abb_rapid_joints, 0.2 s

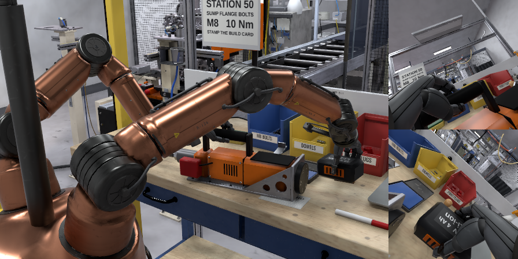R joints 12 56 -22 57 41 30 -46, 681 -367 97, 7 17 -98, 100 -8 6, 70, tips 12 -2 105, 18 82 106, 3 79 105, -11 79 102. L joints 0 57 19 116 -5 -72 -10, 580 -57 154, 66 -48 -57, -69 -11 -71, 23, tips 13 -23 104, 17 -59 105, 3 -58 105, -10 -55 102. Torso joints 180. Camera -472 -811 619, 72 61 -33, 63 -77 -4
T_ROB_R: MoveAbsJ [11.6,55.7,-22.3,57.4,41.2,30.4,-46.1], vmax, fine, tool0;
T_ROB_R: g_MoveTo 69.6;
T_ROB_R: Set_thumb [11.7,-1.8,105.1];
T_ROB_R: Set_index [17.7,82.0,105.9];
T_ROB_R: Set_middle [2.7,78.7,105.2];
T_ROB_R: Set_ring [-11.0,79.3,101.7];
T_ROB_L: MoveAbsJ [0.1,56.8,18.8,115.6,-4.6,-71.9,-9.9], vmax, fine, tool0;
T_ROB_L: g_MoveTo 23.2;
T_ROB_L: Set_thumb [12.5,-22.8,104.3];
T_ROB_L: Set_index [17.0,-59.0,105.4];
T_ROB_L: Set_middle [2.7,-58.3,105.4];
T_ROB_L: Set_ring [-10.3,-55.1,102.2];
Set_torso [179.5];

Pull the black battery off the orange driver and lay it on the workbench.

T_ROB_R: MoveAbsJ [14.0,58.2,-19.2,58.1,42.5,26.7,-49.4], vmax, fine, tool0;
T_ROB_R: g_MoveTo 54.8;
T_ROB_R: Set_thumb [12.5,30.1,105.2];
T_ROB_R: Set_index [17.0,63.6,107.8];
T_ROB_R: Set_middle [3.0,65.5,104.2];
T_ROB_R: Set_ring [-10.4,72.7,101.9];
T_ROB_L: MoveAbsJ [0.1,56.7,18.8,115.8,-4.3,-72.0,-9.9], vmax, fine, tool0;
T_ROB_L: g_MoveTo 8.6;
T_ROB_L: Set_thumb [15.8,-52.4,91.3];
T_ROB_L: Set_index [16.7,-40.0,99.4];
T_ROB_L: Set_middle [3.5,-49.8,102.0];
T_ROB_L: Set_ring [-9.7,-50.5,100.4];
